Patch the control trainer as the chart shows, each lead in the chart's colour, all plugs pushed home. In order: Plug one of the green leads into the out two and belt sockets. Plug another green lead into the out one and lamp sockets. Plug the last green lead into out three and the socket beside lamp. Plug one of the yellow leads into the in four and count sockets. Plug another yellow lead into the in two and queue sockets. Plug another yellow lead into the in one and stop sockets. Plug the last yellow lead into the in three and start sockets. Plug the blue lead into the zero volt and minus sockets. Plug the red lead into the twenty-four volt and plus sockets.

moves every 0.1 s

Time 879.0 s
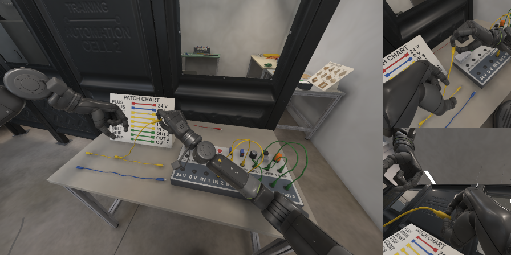C537 R467571357427520565480402508001t517534606i519556608m507545563r490543556l478542551e568615286 L437570335529594481448498415017t515476624i515431625m507457574r490460566l479461559e371555264 E500534

R506480497520500505500
R507474496525500506500e420518465
R506467495528501507500e446499488
R504460496529503506500e472488508
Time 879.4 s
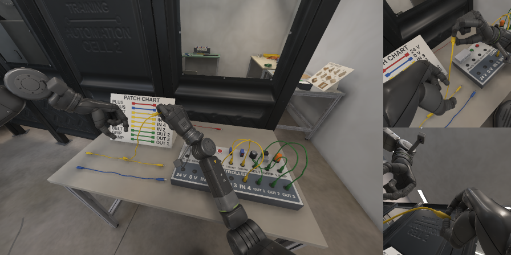C537 R469560356425493566487404475001t517534606i519555608m507545563r490543556l478542551e541624273 L437570335529594481448499415017t515476624i515431625m507457574r490460566l479461559e371555264 E500534

R503461496526504504500e487485517
R502465496520504503500e497485519
R502468497512502502500e506487520
R501472498e512488519 L499504501500499501500
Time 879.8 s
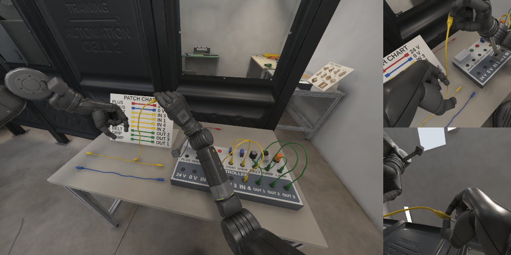C537 R469545354429471564490414450001t517534606i519555608m507545563r490543556l478542551e538619280 L437570335529594481448499415017t515476624i515431625m507457574r490460566l479461559e371555264 E500534

R501476499e514489518 L494517506501497501500
R497480500e510489515 L489532513501494500500
R489486502e502488513 L485545518500493500500
R479491506e492486512 L483550521500492500500
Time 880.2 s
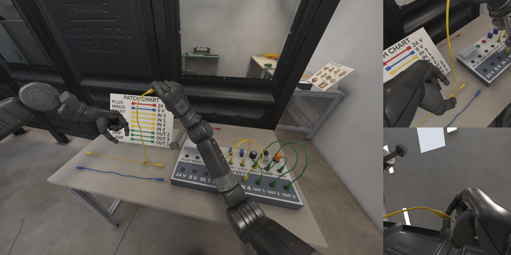C537 R467537355429470564490414449001t517534606i519555608m507545563r490543556l478542551e542614286 L433581340530594483453499412017t515476624i515431625m507457574r490460566l479461559e370558262 E500534

R471495509e485484511 L482552522501491500500
R467496511e481482512 L481553522501491500500
R465497511e479480511 L482552522501491500500
R466498510e479479510 L483552522501491500500
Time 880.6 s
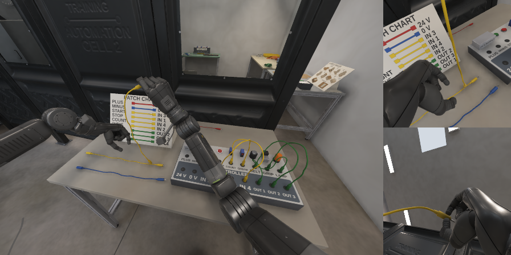C537 R455536359429470564490414449001t517534606i519555608m507545563r490543556l478542551e536608291 L426602348532594486464499407017t515476624i515431625m507457574r490460566l479461559e370563262 E500534

R469498510e480479508 L483551522501491500500
R475498508e484481507 L484548520501492500500
R480499506e488484506 L486540517501493500500
R487499503e492488505 L491528511501495500500
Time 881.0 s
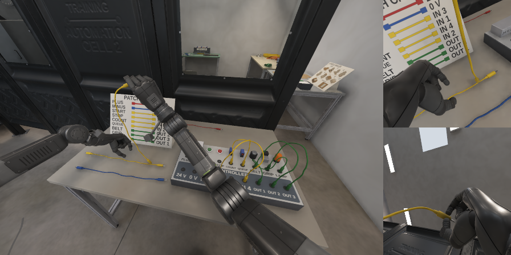C537 R444536363429470564490414449001t517534606i519555608m507545563r490543556l478542551e530601293 L420621357534594490474499404017t515476624i515431625m507457574r490460566l479461559e373569264 E500534

R494499501 L496514505
hold
hold
L501498499
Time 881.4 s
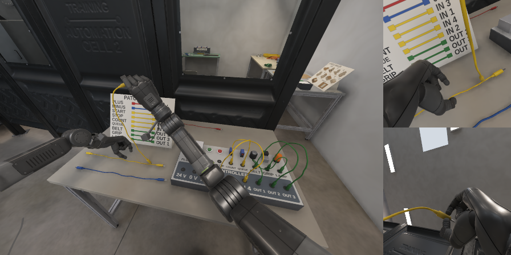C537 R442536363429470564490414449001t517534606i519555608m507545563r490543556l478542551e529599294 L418625358534594492476500403017t515476624i515431625m507457574r490460566l479461559e373570265 E500534

R501499499
hold
hold
hold
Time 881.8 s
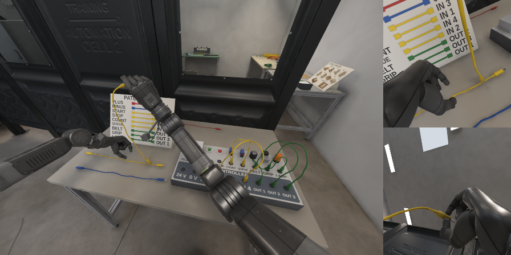C537 R442536364429470564490414450001t517534606i519555608m507545563r490543556l478542551e529599294 L418625358534594492476500403017t515476624i515431625m507457574r490460566l479461559e373570265 E500534

hold
hold
hold
hold
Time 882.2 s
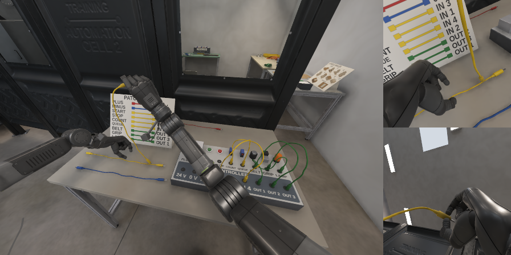C537 R442536363429470564490414450001t517534606i519555608m507545563r490543556l478542551e529599294 L418625358534594492476500403017t515476624i515431625m507457574r490460566l479461559e373570265 E500534

hold
hold
hold
hold
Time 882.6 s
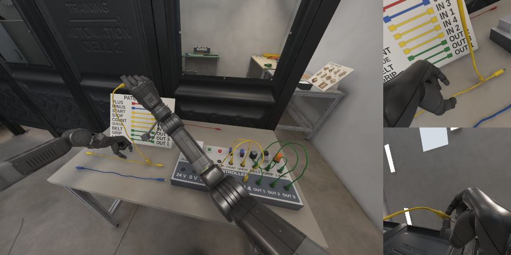C537 R442536363429470564490414450001t517534606i519555608m507545563r490543556l478542551e529599294 L418625358534594492476500403017t515476624i515431625m507457574r490460566l479461559e373570265 E500534

hold
hold
hold
hold
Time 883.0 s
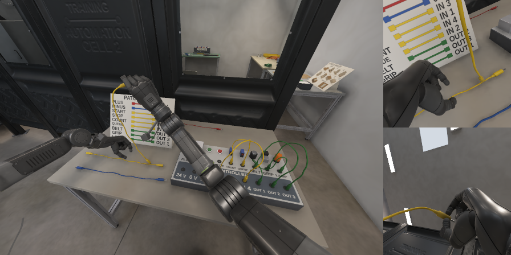C537 R442536363429470564490414450001t517534606i519555608m507545563r490543556l478542551e529599294 L418625358534594492476500403017t515476624i515431625m507457574r490460566l479461559e373570265 E500534

hold
hold
hold
R499505499
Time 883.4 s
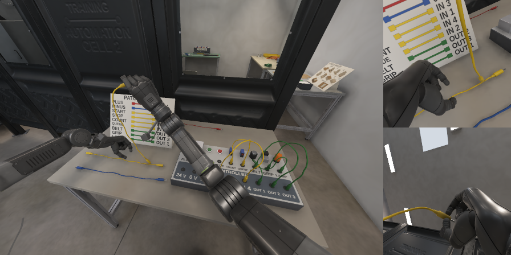C537 R442536363429470564490414450001t517534606i519555608m507545563r490543556l478542551e529599294 L418625358534594492476500403017t515476624i515431625m507457574r490460566l479461559e373570265 E500534

R496511500e500500501
R494517501e501499501
R495517501i503485490e501498502
R495516501e499498500
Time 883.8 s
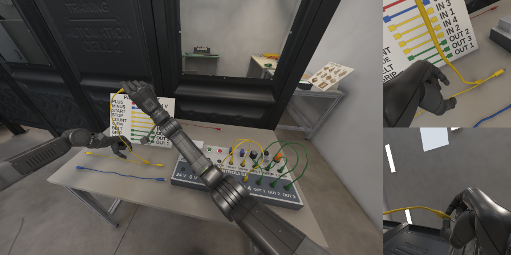C537 R440541364429470564490414450001t517534606i519555608m507545563r490543556l478542551e529599294 L418625358534594492476500403017t515476624i515431625m507457574r490460566l479461559e373570265 E500534

R496514500
R498508500
hold
hold
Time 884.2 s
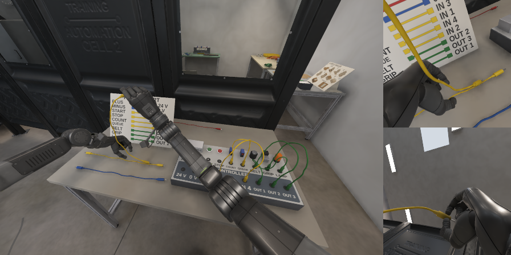C537 R438546365429470564490414450001t517534606i519555609m507545563r490543556l478542551e528599294 L418625358534594492476500403017t515476624i515431625m507457574r490460566l479461559e373570265 E500534

hold
hold
hold
R503498499
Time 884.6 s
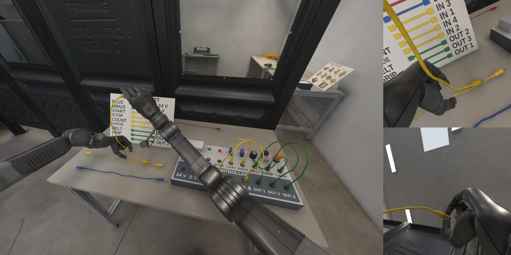C537 R438546364429470564490414450001t517534606i519555609m507545563r490543556l478542551e528599294 L418625358534594492476500403017t515476624i515431625m507457574r490460566l479461559e373570265 E500534

R510499502e509499504
R519499506e518499507
R526499508e524498509
R528499509e525497509
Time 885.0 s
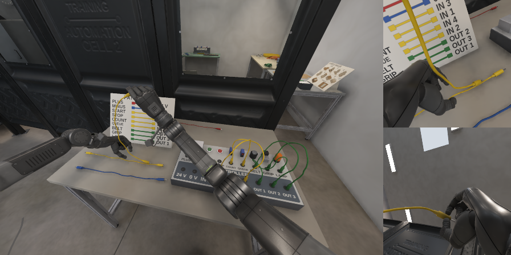C537 R444546367429470564490414450001t517534606i519555609m507545563r490543556l478542551e534599296 L418625358534594492476500403017t515476624i515431625m507457574r490460566l479461559e373570265 E500534

R528499509e525496509
R527500509e525495509
R526499508e524495508
R524498507e521494507
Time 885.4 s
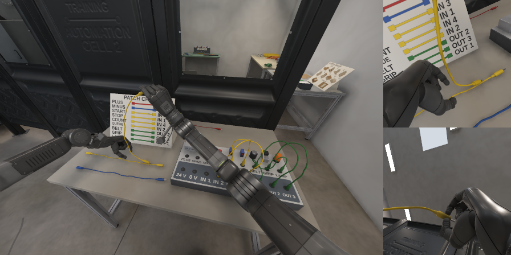C537 R453546370429470564490414450001t517534606i519555609m507545563r490543556l478542551e544598300 L418625358534594492476500403017t515476624i515431625m507457574r490460566l479461559e373570265 E500534

R516498504
R507498501
hold
hold
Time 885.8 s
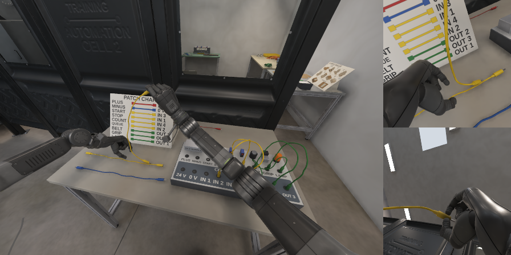C537 R458546372429470564490414450001t517534606i519555609m507545563r490543556l478542551e548597301 L418625358534594492476500403017t515476624i515431625m507457574r490460566l479461559e373570265 E500534

R495499501
R489499504e490487505
R484499505e487482507
R485499506e487482506
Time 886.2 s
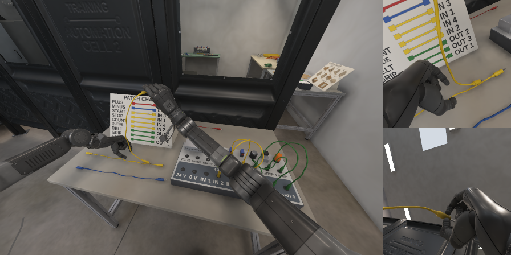C537 R454546374429470564490414449001t517534606i519555609m507545563r490543556l478542551e545593302 L418625358534594492476500403017t515476624i515431625m507457574r490460566l479461559e373570265 E500534

R491499503e491489504
Re496495502
hold
hold
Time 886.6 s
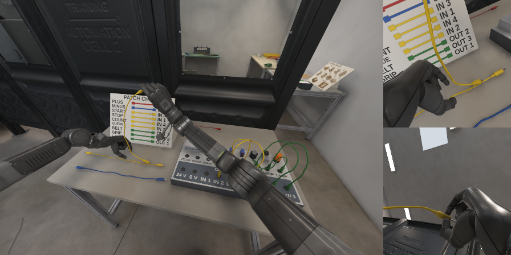C537 R451546374429470564490414450001t517534606i519555609m507545563r490543556l478542551e543590303 L418625358534594492476500403017t515476624i515431625m507457574r490460566l479461559e373570265 E500534

hold
R494499504
R489499508e484481503
R490498506
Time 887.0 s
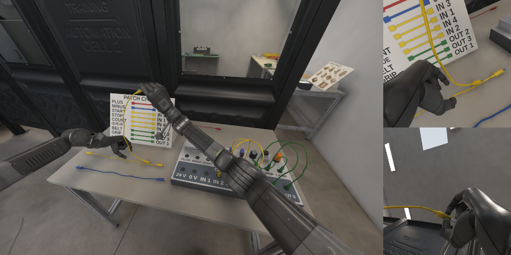C537 R449546376429470564490414450001t517534606i519555609m507545563r490543556l478542551e539587304 L418625358533594492476500403017t515476624i515431625m507457574r490460566l479461559e373570265 E500534

Rt503515492i503485489
R501499499
hold
hold
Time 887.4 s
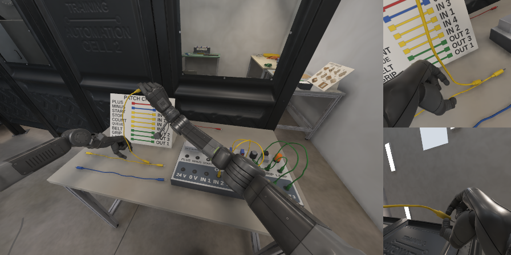C537 R448547377429470564490414450001t517534606i519555608m507545563r490543556l478542551e539586304 L418625358534594492476500403017t515476624i515431625m507457574r490460566l479461559e373570265 E500534

hold
hold
hold
R506498496
R510498493
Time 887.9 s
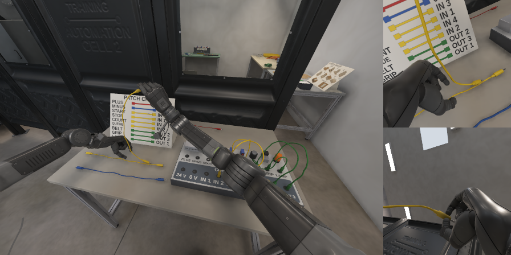C537 R448547377429470564490414450001t517534606i519555608m507545563r490543556l478542551e539586304 L418625358534594492476500403017t515476624i515431625m507457574r490460566l479461559e373570265 E500534

R513499492e517506501
R512499491e517504501
hold
hold
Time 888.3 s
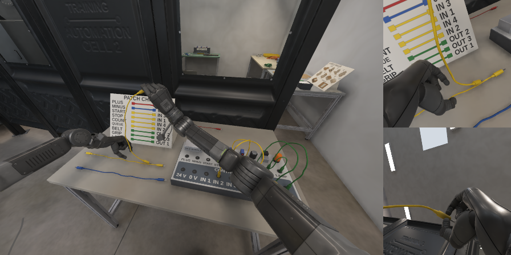C537 R452547374429470564490414450001t517534606i519555608m507545563r490543556l478542551e545588305 L418625358534594492476500403017t515476624i515431625m507457574r490460566l479461559e373570265 E500534

R501499498
hold
hold
R509498494e511502501
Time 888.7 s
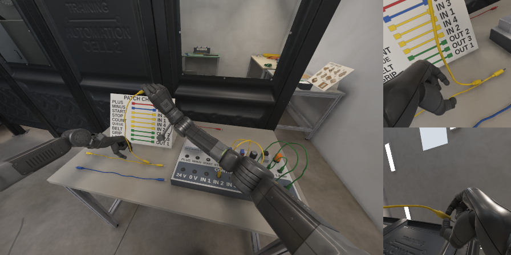C537 R452547374429470564490414450001t517534606i519555608m507545563r490543556l478542551e546589305 L418625358534594492476500403017t515476624i515431625m507457574r490460566l479461559e373570265 E500534

R515498488e522505500
R520499484
R521498483500500500500
R520499484
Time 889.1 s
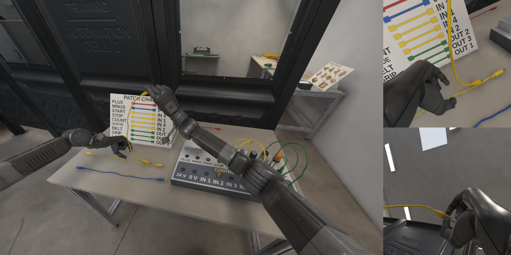C537 R457546370429470564490414450001t517534606i519555608m507545563r490543556l478542551e555592304 L418625358534594492476500403017t515476624i515431625m507457574r490460566l479461559e373570265 E500534

R517498485
R511499490
hold
hold
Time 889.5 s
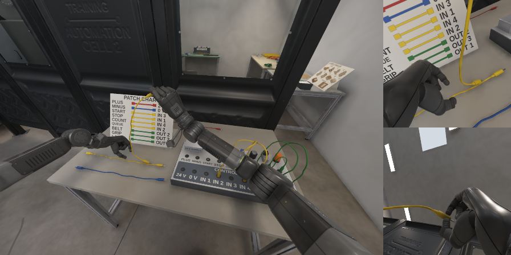C537 R463547366429471565490414450001t517534606i519555608m507545563r490543556l478542551e560595302 L418625358534594492476500403017t515476624i515431625m507457574r490460566l479461559e373570265 E500534

hold
hold
R495498504
R488498509
R482499513
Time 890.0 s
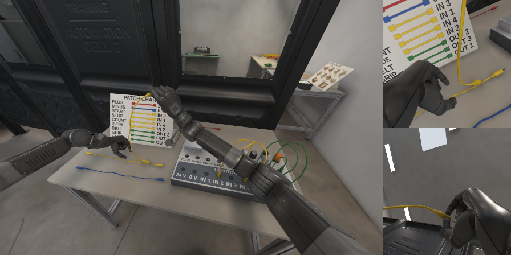C537 R460546368429470564490414450001t517534606i519555608m507545563r490543556l478542551e557593303 L418625358533594492476500403017t515476624i515431625m507457574r490460566l479461559e373570265 E500534

R481499514
R482499513e476482507
R485498511e480481507
R491498506e487486504
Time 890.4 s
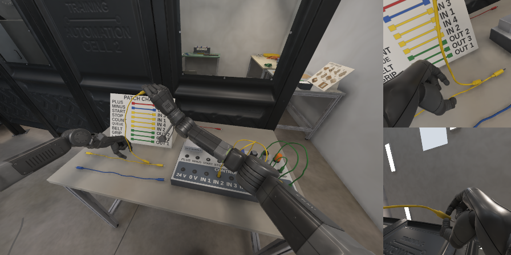C537 R453546373429470564490414449001t518534606i519555608m507545563r490543556l478542551e549587306 L418625358534594492476500403017t515476624i515431625m507457574r490460566l479461559e373570265 E500534

hold
R501499499
hold
hold
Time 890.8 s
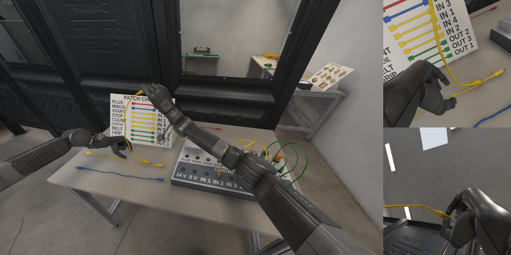C537 R452547374429470564490414450001t518534606i519555608m507545563r490543556l478542551e547586306 L418625358533594492476500403017t515476624i515431625m507457574r490460566l479461559e373570265 E500534

hold
hold
R506492501
R511487502e509489505
R515483504e512486506
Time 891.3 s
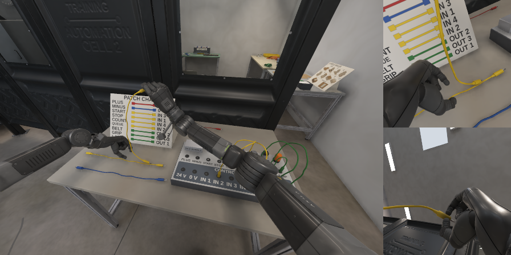C537 R453545374429471564490414450001t518534606i519555608m507545563r490543556l478542551e549584307 L418625358534594492476500403017t515476624i515431625m507457574r490460566l479461559e373570265 E500534

R515483503
R514483504
R513482503
R513482503
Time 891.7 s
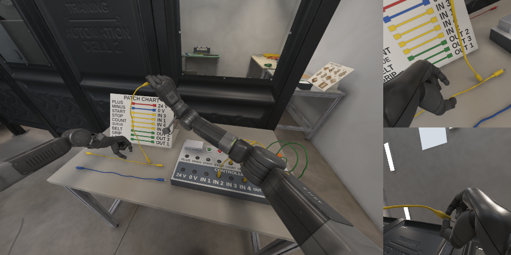C537 R458540376429471564490414450001t518534606i519555608m507545563r490543556l478542551e553581308 L418625358534594492476500403017t515476624i515431625m507457574r490460566l479461559e373570265 E500534

R511484502
R501490500
R490498498
R483503497
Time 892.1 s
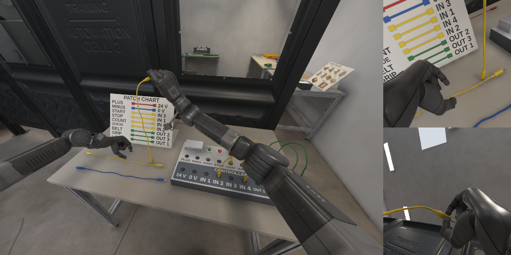C537 R459535377429471564490414450001t518534606i519555608m507545563r490543556l478542551e553579309 L418625358533594492476500403017t515476624i515431625m507457574r490460566l479461559e373570265 E500534

R483504497e484496500
R490502497
R497499498
hold
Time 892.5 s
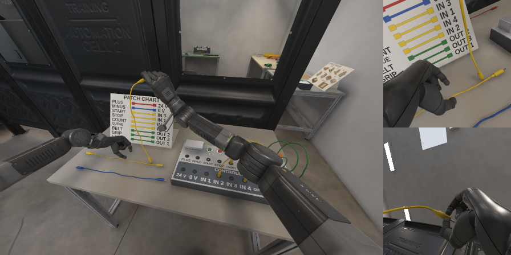C537 R454536377429470564490414450001t518534606i519555608m507545563r490543556l478542551e550578309 L418625358534594492476500403017t515476624i515431625m507457574r490460566l479461559e373570265 E500534

hold
hold
hold
hold
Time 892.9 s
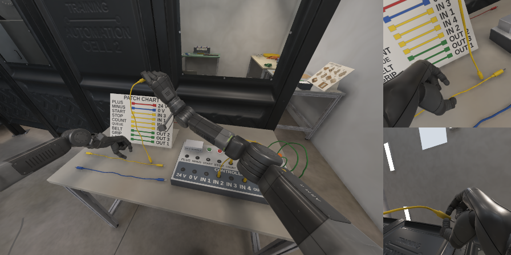C537 R454536377429471564490414450001t518534606i519555608m507545563r490543556l478542551e549578309 L418625358534594492476500403017t515476624i515431625m507457574r490460566l479461559e373570265 E500534

R501499498
hold
hold
hold
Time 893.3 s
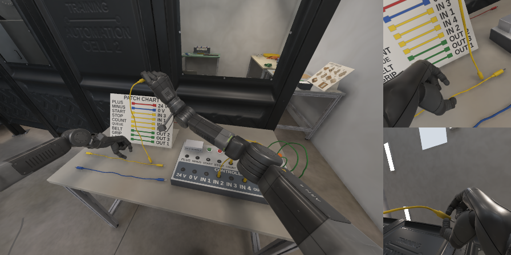C537 R454536377429471564490414450001t518534606i519555608m507545563r490543556l478542551e549578309 L418625358534594492476500403017t515476624i515431625m507457574r490460566l479461559e373570265 E500534

hold
hold
hold
hold
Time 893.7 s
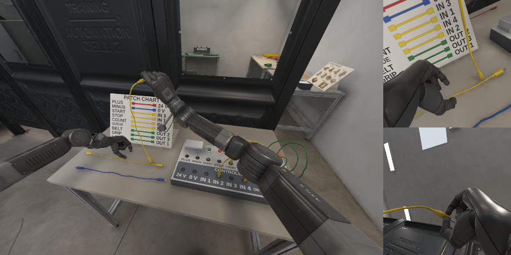C537 R454536377429471564490414450001t518534606i519555608m507545563r490543556l478542551e549578309 L418625358534594492476500403017t515476624i515431625m507457574r490460566l479461559e373570265 E500534

L511502501497495497500t500497500i500502500
L521506502494490494500t500496500i500503500
L530509503491486491500t500496500i500503500
L532510504490484490500t500496500i500503500
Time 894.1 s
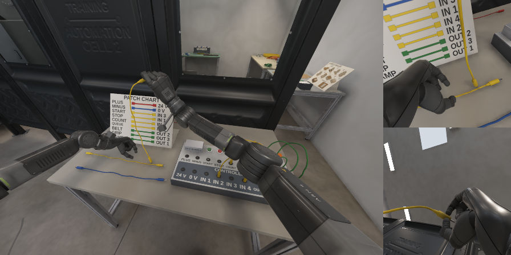C537 R454536377429471564490414450001t518534606i519555608m507545563r490543556l478542551e550578309 L424627359541591489486495401013t515473624i515433625m507457574r490460566l479461559e375571267 E500534

L535511503491485490500t500498500
L536512502492487491500t501490497i502510497m500500498r500499498l500499499
L532510500t500501500i500501500m499500500r500499500l500500501
L527506499498497498500t501492498i501508498m500500499r500500499l500500499
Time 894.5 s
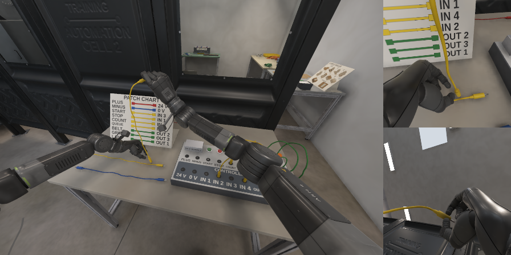C537 R454536377429471564490414450001t518534606i519555608m507545563r490543556l478542551e549578309 L439632360553584488502485401004t515467623i516439624m506457573r490459565l478461559e378575272 E500534

L516502499t500504502i499495502m500500501r500500501l501500501
L507500499t500498500i500502500l501500500
Lt500490497i501510497m500500498r500500498l500499498
Lt499503501i499498501m500500501r500500501l500500501
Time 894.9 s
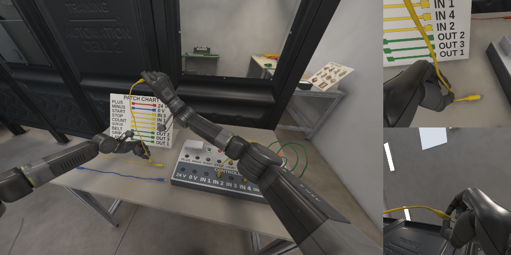C537 R454536377429471564490414450001t518534606i519555608m507545563r490543556l478542551e549578309 L442633361553584488502484401001t515465623i516441624m507457573r490459565l479461559e379575274 E500534

Ll500500501
Lt500509502i499492502
Lt500504501
Li500499500
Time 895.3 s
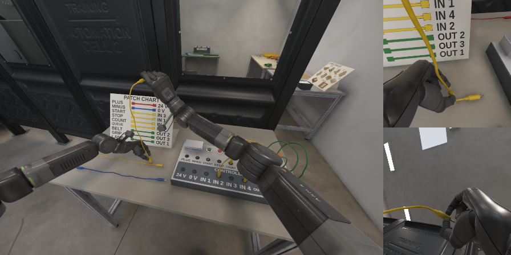C537 R454536377429471564490414450001t518534606i519555608m507545563r490543556l478542551e549578309 L442633361553584488502484401009t515471625i515436625m507457575r490460566l479461560e379575274 E500534

hold
hold
Lt500494500i500504500
Lt500493500i500505500
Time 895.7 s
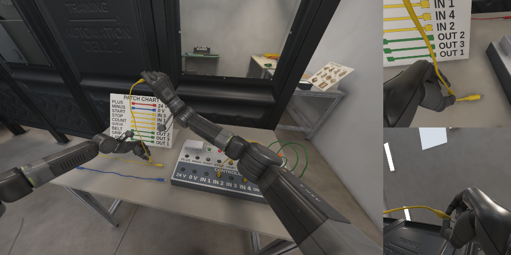C537 R454536377429471564490414450001t518534606i519555608m507545563r490543556l478542551e549578309 L442633361553584488502484401006t515468625i515438626m507457575r490459566l479461560e379575274 E500534

Lt500493500i500506500
Lt500494500i501506500
Lt500494500i501506500
Lt500494500i501506500
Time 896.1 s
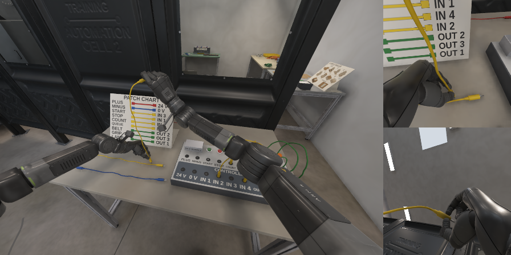C537 R454536377429471564490414450001t518534606i519555608m507545563r490543556l478542551e549578309 L442633361553584488502484401000t515463625i516443626m507457575r490459566l479461560e379575274 E500534

Lt500496498i500504498r500500499
Lt501492497i501508497m500500498r500500498l500500498
Lt501484495i502516495m500500497r500500497
Lm500500497r500500497l501500497
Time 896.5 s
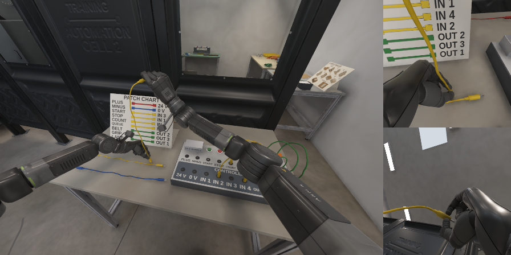C537 R454536377429471564490414450001t518534606i519555608m507545563r490543556l478542551e549578309 L442632361553584488502484401000t515461625i516444626m507457572r490460564l479461558e379575274 E500534

L501499499t501484495m500500497r500500497
Lm500500497r500500497l501499497
Li503516494m500500497r500500497
L501500499m500500497r500500497l500500498
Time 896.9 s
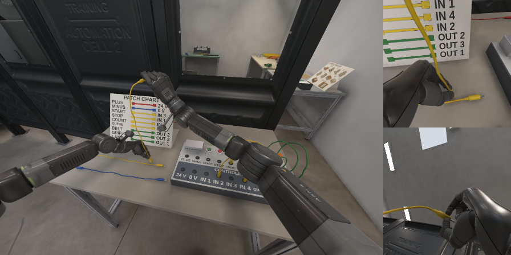C537 R454536377429471564490414450001t518534606i519555608m507545563r490543556l478542551e549578309 L442632361553584488502484401000t515461625i516445627m507457569r490460561l479460555e379575274 E500534

Lm500500497r500500497l500500498
hold
Lt502484495m500500497r500499497l500499498
hold
hold
Lm500499498r499499499l500499499
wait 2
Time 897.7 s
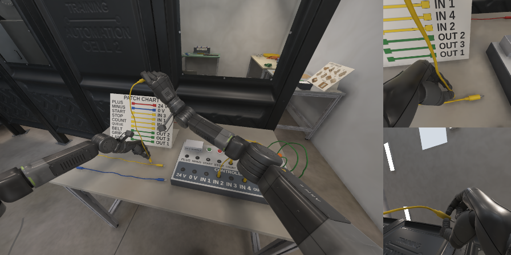C537 R454536377429471564490414450001t518534606i519555608m507545563r490543556l478542551e549578309 L441632361553584488502484401000t515461625i517445627m507455563r490458556l478458551e379575274 E500534

Lm500499499r500499499
hold
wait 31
R510487505501499499500 L501484499e498491500
R519476510501497499500 L503468498e496485500
